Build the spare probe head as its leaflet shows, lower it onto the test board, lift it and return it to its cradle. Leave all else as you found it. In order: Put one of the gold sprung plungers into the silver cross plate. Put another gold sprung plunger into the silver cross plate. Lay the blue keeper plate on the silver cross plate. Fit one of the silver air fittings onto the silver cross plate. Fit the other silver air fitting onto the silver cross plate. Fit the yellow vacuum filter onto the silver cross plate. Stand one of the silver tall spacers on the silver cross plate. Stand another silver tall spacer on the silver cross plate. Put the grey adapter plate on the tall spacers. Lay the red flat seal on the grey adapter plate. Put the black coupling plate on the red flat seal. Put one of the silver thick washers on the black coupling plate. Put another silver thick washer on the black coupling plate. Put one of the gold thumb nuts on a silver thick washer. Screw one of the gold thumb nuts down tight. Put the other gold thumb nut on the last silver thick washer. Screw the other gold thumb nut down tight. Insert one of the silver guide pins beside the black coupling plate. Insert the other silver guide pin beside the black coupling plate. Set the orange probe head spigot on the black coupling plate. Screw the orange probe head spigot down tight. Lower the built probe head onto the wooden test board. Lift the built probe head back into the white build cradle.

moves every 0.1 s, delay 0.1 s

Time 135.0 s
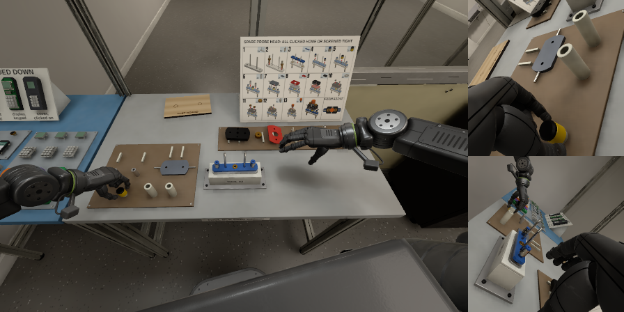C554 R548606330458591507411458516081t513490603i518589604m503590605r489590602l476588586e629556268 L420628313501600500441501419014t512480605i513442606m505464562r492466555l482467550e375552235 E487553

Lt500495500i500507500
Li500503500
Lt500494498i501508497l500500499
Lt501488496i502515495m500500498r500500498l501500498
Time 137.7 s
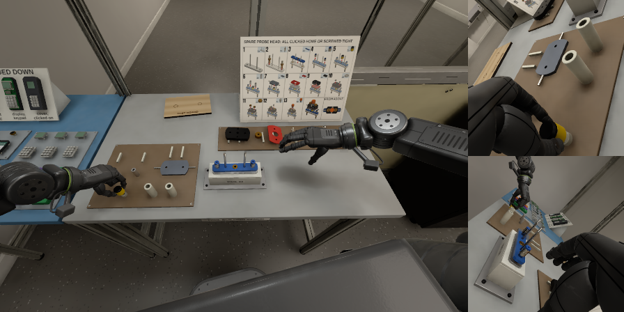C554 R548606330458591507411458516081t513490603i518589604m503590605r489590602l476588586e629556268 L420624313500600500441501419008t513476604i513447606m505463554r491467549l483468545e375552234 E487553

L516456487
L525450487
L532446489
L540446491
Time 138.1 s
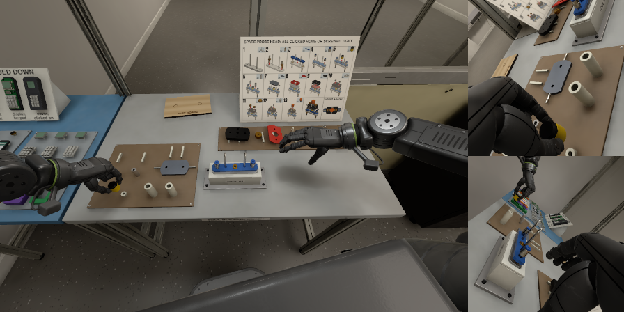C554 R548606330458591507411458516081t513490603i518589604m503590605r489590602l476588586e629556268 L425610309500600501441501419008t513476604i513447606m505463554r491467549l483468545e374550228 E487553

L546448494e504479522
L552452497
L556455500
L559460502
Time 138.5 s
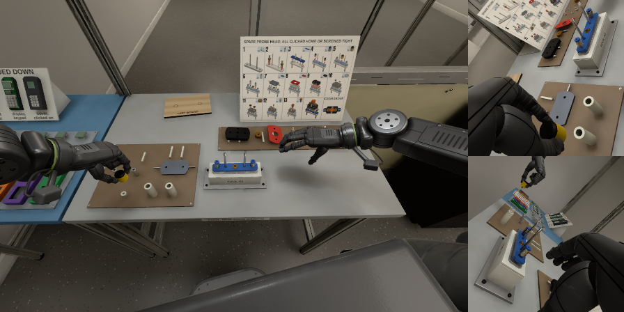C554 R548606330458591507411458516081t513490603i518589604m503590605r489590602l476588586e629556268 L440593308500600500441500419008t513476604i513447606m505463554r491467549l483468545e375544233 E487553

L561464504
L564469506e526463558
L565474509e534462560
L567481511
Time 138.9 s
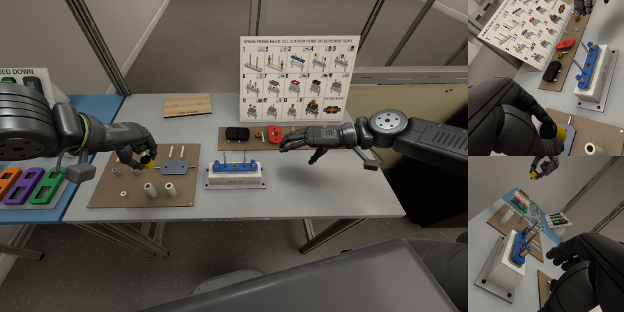C554 R548606330458591507411458516081t513490603i518589604m503590605r489590602l476588586e629556268 L460582309500600500441500419008t513476604i513447606m505463554r491467549l483468545e380534249 E487553

L568487514
L568496517
L567506519e555487557
L562519521e555497553
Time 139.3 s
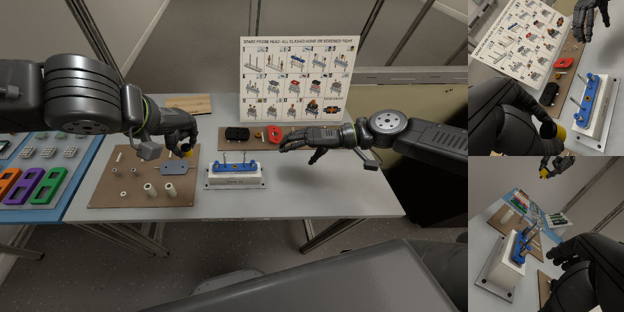C554 R548606330458591507411458516081t513490603i518589604m503590605r489590602l476588586e628556268 L481578314500600500441500419008t513476604i513447606m505463554r491467549l483468545e394523269 E487553

L556531523
L545542523
L534550523
L521552520
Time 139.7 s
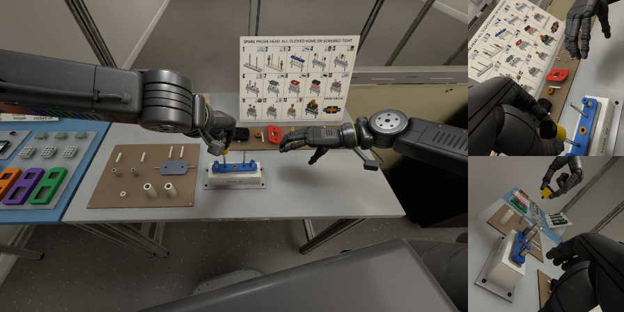C554 R548606330458591507411458516081t513490603i518589604m503590605r489590602l476588586e628556267 L499588322500600499441499419008t513476604i513447606m505463554r491467549l483468545e412524286 E487553

L512551517e517534520
L505544512e512530514
L501537509501500499500e506525509
L499528506
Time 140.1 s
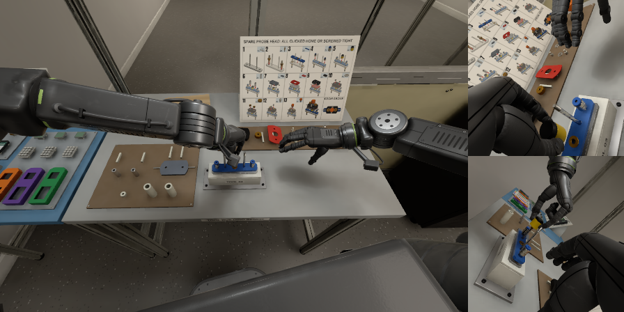C554 R548606330458591507411458516081t513490603i518589604m503590605r489590602l476588586e628556267 L504603327500600500441500419008t513476604i513447606m505463554r491467549l483468545e419534293 E487553

L498520502
L498511500
hold
L499501499
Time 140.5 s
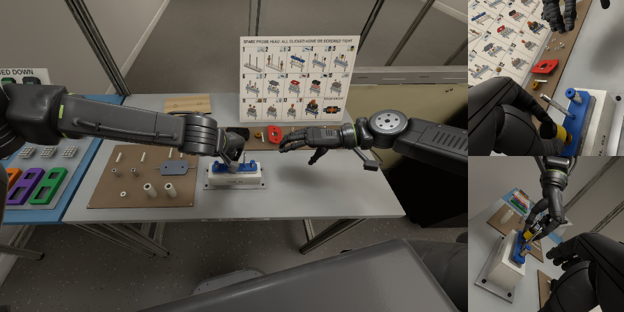C554 R548606330458591507411458516081t513490603i518589604m503590605r489590602l476588586e628556267 L504610328501600500441500419008t513476604i513447606m505463554r491467549l483468545e420540295 E487553

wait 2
L500502499
L500505500
L500506500
L500505499
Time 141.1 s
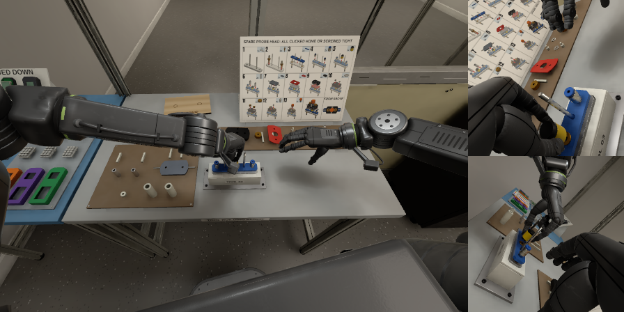C554 R548606330458591507411458516081t513490603i518589604m503590605r489590602l476588586e628556267 L504611329501600500441501419008t513476604i513447606m505463554r491467549l483468545e420541295 E487553

L500504498
L499504498
L499504499
L499504499
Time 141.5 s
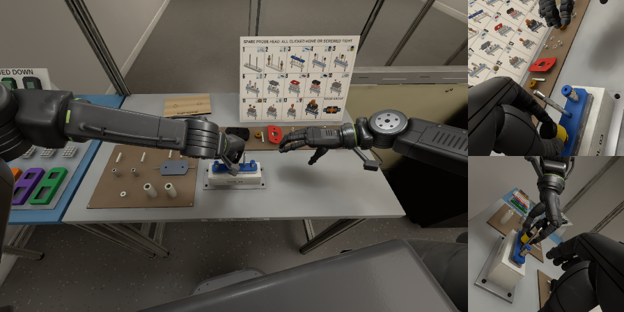C554 R548606330458591507411458516081t513490603i518589604m503590605r489590602l476588586e628556267 L504612329501600500441501419008t513476604i513447606m505463554r491467549l483468545e420542295 E487553

L499503499
hold
hold
hold
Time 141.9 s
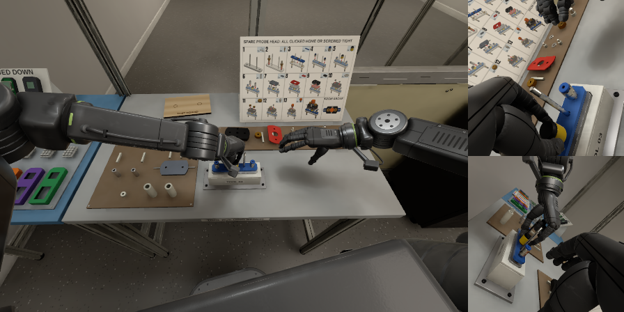C554 R548606330458591507411458516081t513490603i518589604m503590605r489590602l476588586e628556267 L504614329501600500441501419008t513476604i513447606m505463554r491467549l483468545e420543295 E487553

Lt501486496i502514495l500500501
Lt501495499i501505499l500500501
Lt500501500i500499500l501500500
Lt500501500i500499500l501500500
Lt500502500i500498500
Lt500502500i500498500
Lt500505500i500494500m500500501r500500501l500500501
Lt500504500i500495500m500501503r500500502l500500502
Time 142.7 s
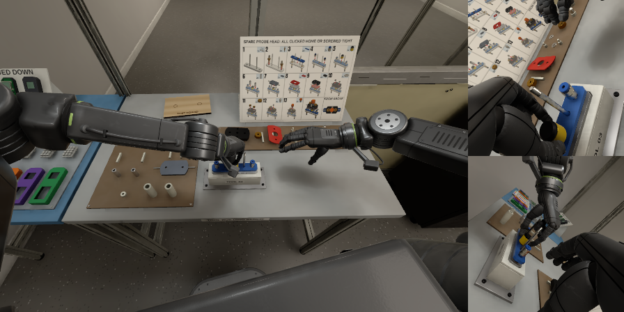C554 R548606330458591507411458516081t513490603i518589604m503590605r489590602l476588586e628556267 L504614329501600500441501419012t513479604i513444606m505463554r491467549l483468546e420543295 E487553

Lt500502500i500497500m500500506r500499504l500500503
Ll500500502
Lt500499500m500499505r500499503
L499494499m500500502r500500502l500500501
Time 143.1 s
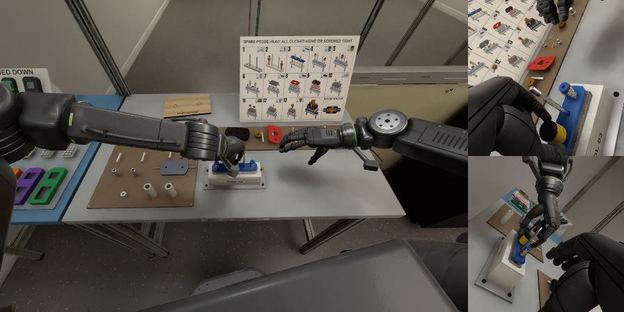C554 R548606330458591507411458516081t513490603i518589604m503590605r489590602l476588586e628556267 L504614329501600500441501419017t513482604i513440606m505464560r492466553l482468548e420543295 E487553

L499489499m500500502
L499484499501500501500r500500501
L499484499r500500501l500499501
L500488499
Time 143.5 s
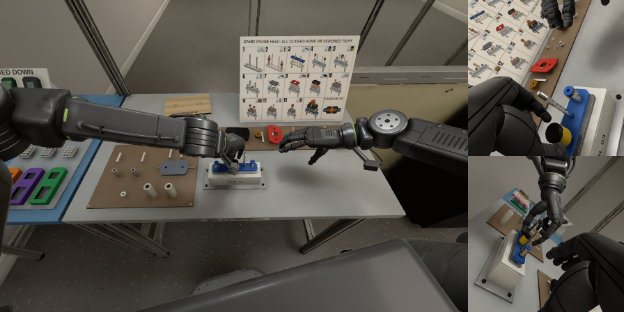C554 R548606330458591507411458516081t513490603i518589604m503590605r489590602l476588586e628556267 L504610329500600501441501419017t513481604i513440606m505464562r492466555l482468549e420541295 E487553

L500493499
hold
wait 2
Lt500495500i500507499
hold
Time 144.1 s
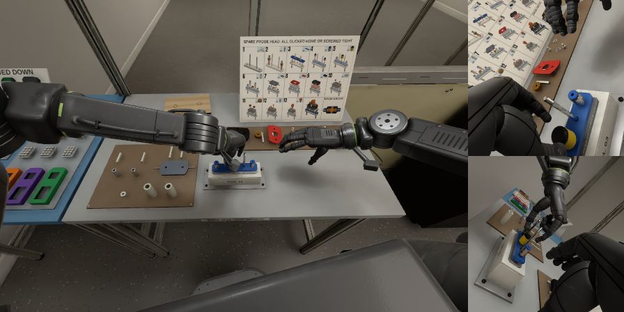C554 R548606330458591507411458516081t513490603i518589604m503590605r489590602l476588586e628556267 L504608329500600501441501419017t513481604i513440606m505464562r492466555l482467550e420539295 E487553

Li500507500
L499499499t500496500i500504500
Lt500496500i500504500
Lt500496500i501506500
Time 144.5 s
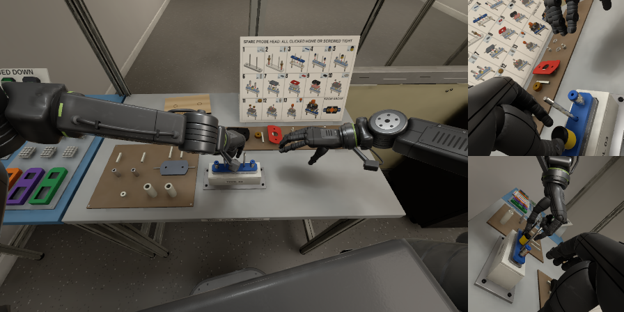C554 R548606330458591507411458516081t513490603i518589604m503590605r489590602l476588586e628556267 L504608329500600501441501419008t513476604i513447606m505464562r492466555l482467550e420539295 E487553

Lt500496500
Lt500496500i501505500
Lt500496500i501506500
Lt499495500
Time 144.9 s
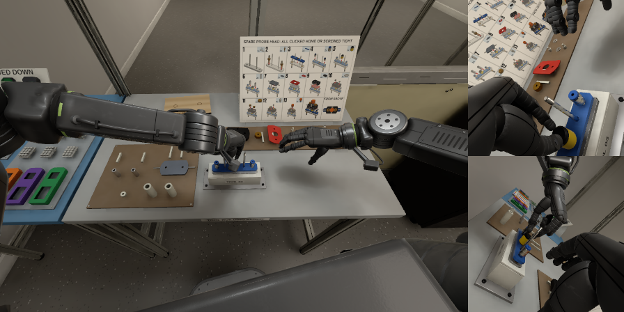C554 R548606330458591507411458516081t513490603i518589604m503590605r489590602l476588586e628556267 L504608329500600501441501419000t513471604i514453606m505464562r492466555l482467550e420539295 E487553

Lt499495500i500504499
Lt500495500
L499501498t500498499i500502499
L499503499t501493497i501508497m500500499r500500499l501500499
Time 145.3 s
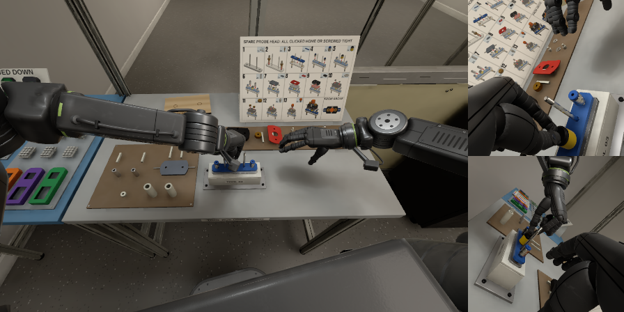C554 R548606330458591507411458516081t513490603i518589604m503590605r489590602l476588586e628556267 L504608329500600501441501419000t512467605i514457605m505464562r492466555l482467550e420539295 E487553

L499506499t501496498i501506498m500500497r500500497l501500498e502500501
L499508499e504503502
L499508499t501494498i501507498m500500497l500500498
L499510499t502487495i503514494m500500497r500500498
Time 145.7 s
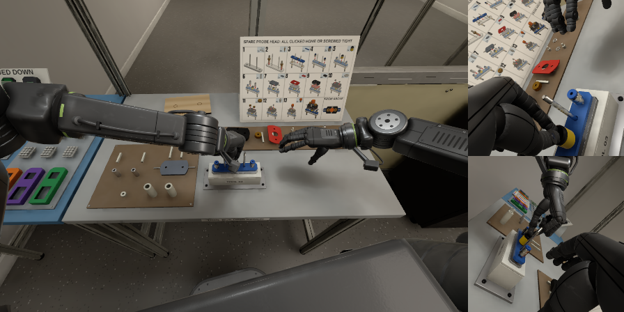C554 R548606330458591507411458516081t513490603i518589604m503590605r489590602l476588586e628556268 L504609329500600501441501419000t512466604i514458605m505464560r492466553l482467548e420539295 E487553

L499511500t502483493i503518492r500500498l500500498
L499511500m500500497r500500498
Lr500500498l501499498
Lt503483493m500500497r500500498l501499498
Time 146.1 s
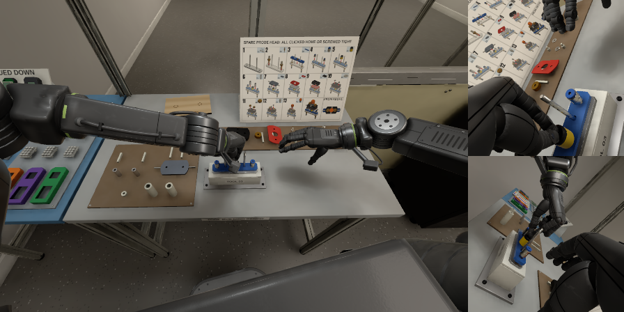C553 R548606330458591507411458516081t513490603i518589604m503590605r489590602l476588586e628556269 L505610330500600501441501419000t511465603i515460605m505463556r492466551l482467546e421540296 E487553

L498511501t504483494r500500498
Lr500499498l500499498
Lt504484494i502515492m500499499
Lt504487496i502512495
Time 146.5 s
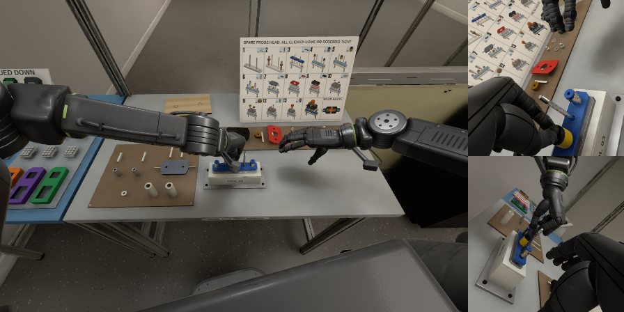C553 R548606330458591507411458516081t513490603i518589604m503590605r489590602l476588586e628556269 L505610330500600501441501419000t510464603i515460605m505463554r492466548l482466544e421540296 E487553

L498510502t504488496i501511495r500499500l499500500
L498507502t504494498i501505498m500500502r500500501l500500501
L498503502t503506500i499493500m500501506r500500503l500501503
L498495501t503514501i497482502m500501507r500501507l501501505
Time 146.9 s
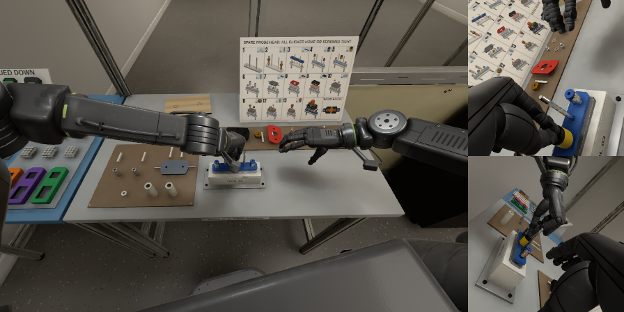C553 R548606330458591507411458516081t513490603i518589604m503590605r489590602l476588586e628556269 L505609330500600501441501419000t510465604i516460605m505463554r492465549l482466544e421540296 E487553

L498486500t502515501i498481501m500501506l500501503
L496473498500499500500t502513501i498482500m500500504
L493462497500498500500t500505500i498495499l500500501
L484455497500497500500t500501500i499500499e486469485
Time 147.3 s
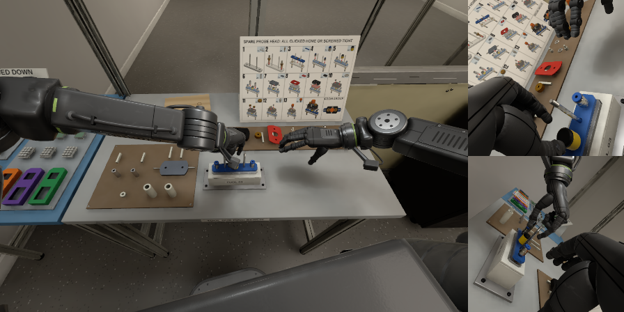C554 R548606329458591507411458516081t513490603i518589604m503590605r489590602l476588586e628556267 L504603329500600501442500419015t513480605i513440605m505464562r492466555l482467548e419536293 E487553

L474454498500497500500t500499500i500502500
L459459499500497500500l500500501
L447468500500497500500l500500501
L438480500500496500500l500500501e454493463
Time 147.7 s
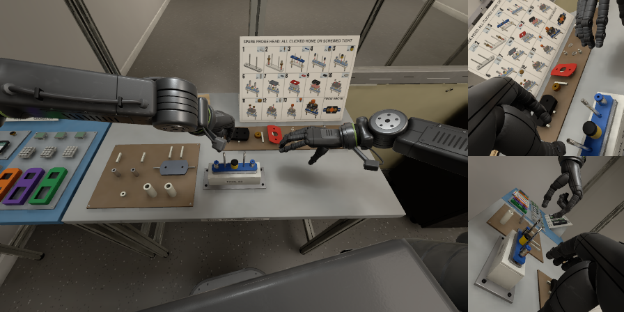C554 R548606330458591507411458516081t513490603i518589604m503590605r489590602l476588586e628556267 L495591329500600501444501417014t513479604i513442605m505464562r492466555l482467549e413528288 E487553

L433491500500496500500e454500461
L432501499500496500500
L432508499500496501500
L433514499499496501500
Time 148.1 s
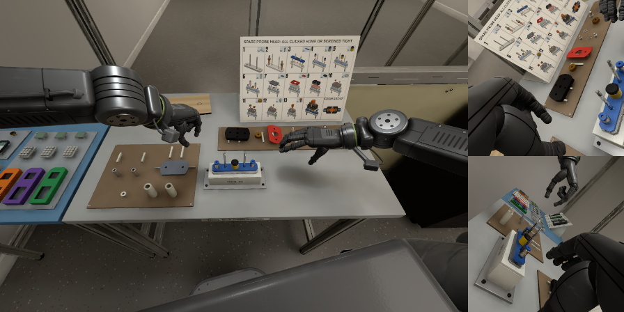C554 R548606330458591507411458516081t513490603i518589604m503590605r489590602l476588586e628556267 L475588329501600501448501415014t513479604i513442605m505464562r492466555l482467549e398527276 E487553

L434518500499496501500
L435522500500496500500e471519462
L436526500500496500500
L438530499500496500500
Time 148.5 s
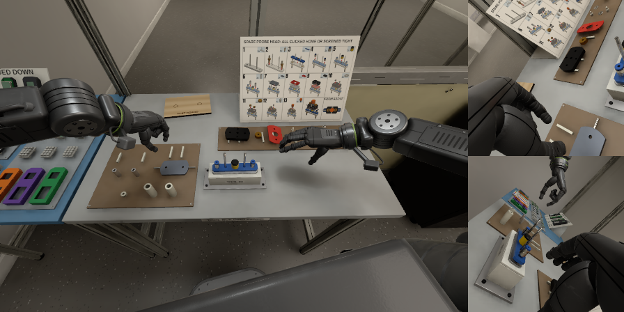C554 R548606330458591507411458516081t513490603i518589604m503590605r489590602l476588586e628556267 L454594330500600501452501412014t513479604i513442605m505464562r492466555l482467549e387534263 E487553

L440532499
L445534500500496501500
L450536500500496501500
L459536500500496501500
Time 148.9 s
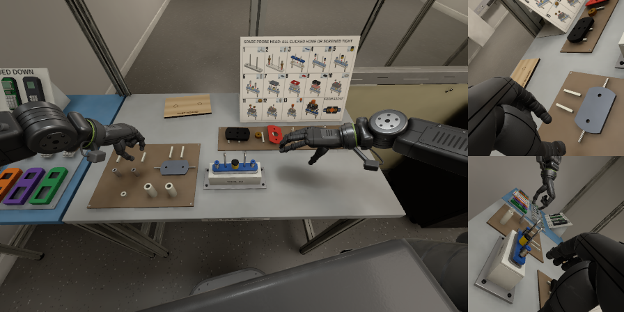C554 R548606330458591507411458516081t513490603i518589604m503590605r489590602l476588586e629556267 L435604330500600501455501411014t513479604i513442605m505464562r492466555l482467549e380541252 E487553

L467536499500496501500e496512492
L477532499
L486528499500497500500
L493521499
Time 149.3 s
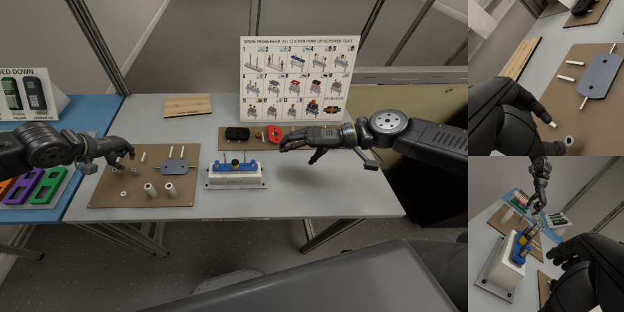C554 R548606330458591507411458516081t513490603i518589604m503590605r489590602l476588586e629556267 L424615330500600500459500409014t513479604i513442605m505464562r492466555l482467549e378545249 E487553

L497515499
L499508499
hold
hold
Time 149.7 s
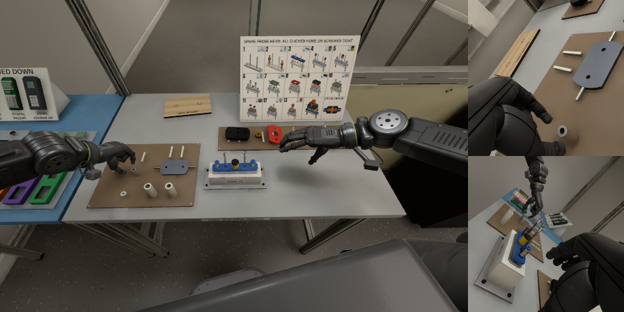C554 R548606330458591507411458516081t513490603i518589604m503590605r489590602l476588586e629556267 L423620330500600500460500408014t513479604i513442605m505464562r492466555l482467549e378547249 E487553

hold
L503504500
L505508502500501500500
L505513502
L503515501
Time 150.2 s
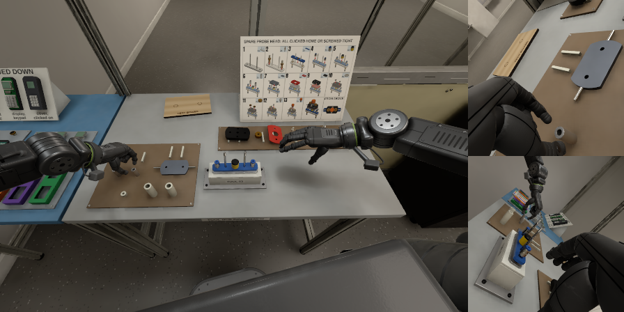C554 R548606330458591507411458516081t513490603i518589604m503590605r489590602l476588586e629556267 L424622331500600500459500409014t513479604i513442605m505464562r492466555l482467549e379548251 E487553

L501514499
L500511499
L500506499
hold
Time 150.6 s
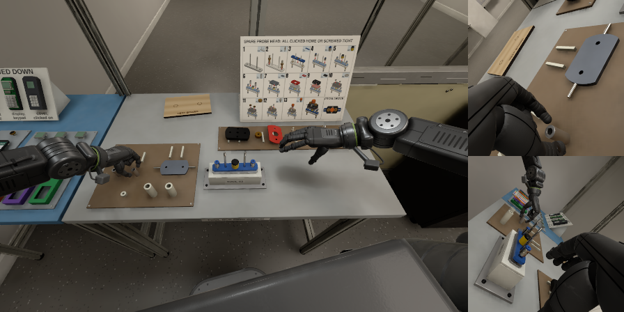C554 R548606330458591507411458516081t513490603i518589604m503590605r489590602l476588586e629556267 L424626331500600500459500409014t513479604i513442605m505464562r492466555l482467549e379550252 E487553

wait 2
Lt500497500i500502500
Lt500495500i500504500
hold
Lt500496500i500504500
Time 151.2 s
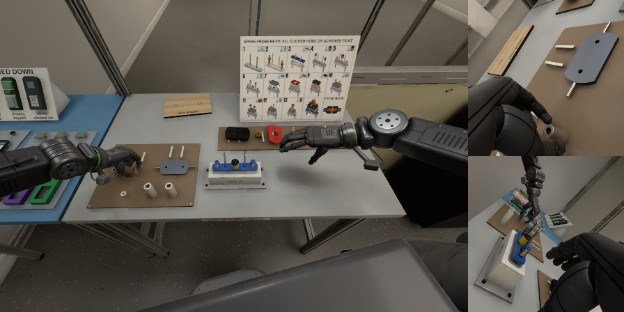C554 R548606330458591507411458516081t513490603i518589604m503590605r489590602l476588586e629556267 L424627331500600500459500409011t513477605i513443605m505464562r492466555l482467549e379550253 E487553

Lt500496500i500504500
Lt500496500i500504500
Lt499496500i500504500
Lt500499500i500501500
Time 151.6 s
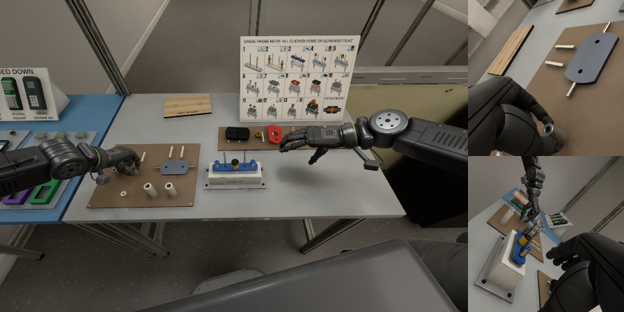C554 R548606330458591507411458516081t513490603i518589604m503590605r489590602l476588586e629556267 L424627331500600500459500409004t513473605i513448605m505464562r492466555l482467549e379550253 E487553

Lt500495498i501505498m500500499
Lt501490496i501510496m500500497r500500497l501500498
Lt501488496i502511496
Lm500500497
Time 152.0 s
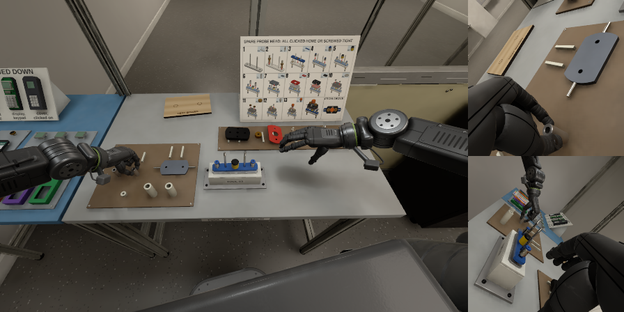C554 R548606330458591507411458516081t513490603i518589604m503590605r489590602l476588586e629556267 L424627331500600500459500409002t513471604i513450605m505464561r492466554l482467549e379550253 E487553

Lm500500497r500500498l500500498
Lr500500498
Lm500500497r500500498l500500498
hold
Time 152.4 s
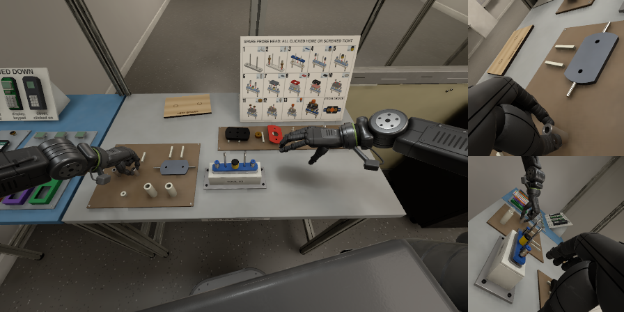C554 R548606330458591507411458516081t513490603i518589604m503590605r489590602l476588586e629556267 L424627331500600500459500409002t513471604i514449605m505463557r492466551l482467546e379550253 E487553

Lm500500497r500500498l500499498
Ll501501500
Lm500500499
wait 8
L500492499
L500483499
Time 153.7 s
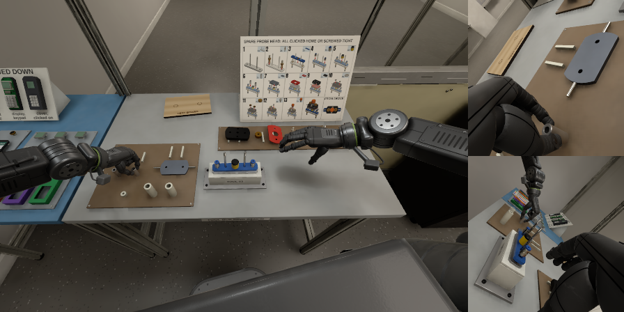C554 R548606330458591507411458516081t513490603i518589604m503590605r489590602l476588586e629556267 L424627331500600500459500409002t513471604i514449605m506463554r492466549l483468545e379550253 E487553

L503473499
L507466498e500485497
L517461498
L527457498
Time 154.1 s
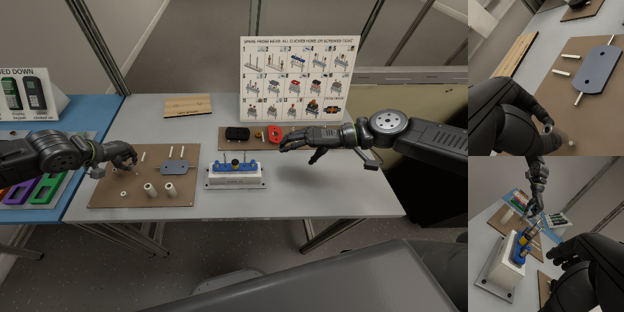C554 R548606330458591507411458516081t513490603i518589604m503590605r489590602l476588586e629556267 L426618331500600500459500409002t513471604i514449605m506463554r492466549l483468545e379548251 E487553

L540458497
L550459497
L558463497
L562467497500500500500e520478534
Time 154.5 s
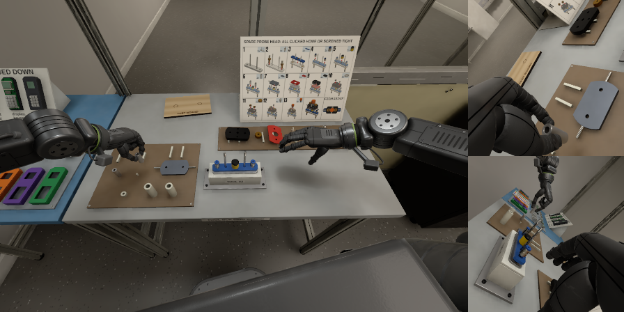C554 R548606330458591507411458516081t513490603i518589604m503590605r489590602l476588586e629556268 L438605330500600500459500409002t512471604i514449605m506463554r492466549l483468545e380542254 E487553

L565472497
L567475496
L568479496
L568481496
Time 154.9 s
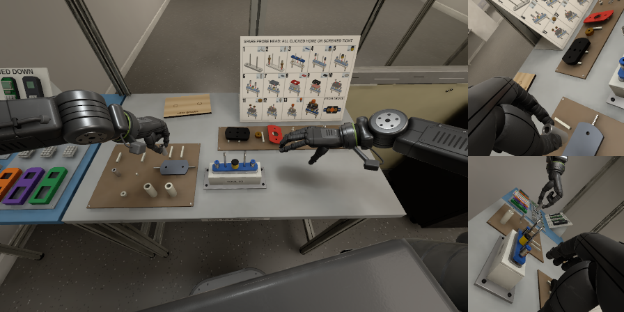C554 R548606330458591507411458516081t513490603i518589604m503590605r489590602l476588586e628556267 L459596330500600500459500409002t512471604i514449605m506463554r492466549l483468545e387535265 E487553

L568484496e542484543
L566486496e546485541
L561489496e545487536
L554492496e542491530
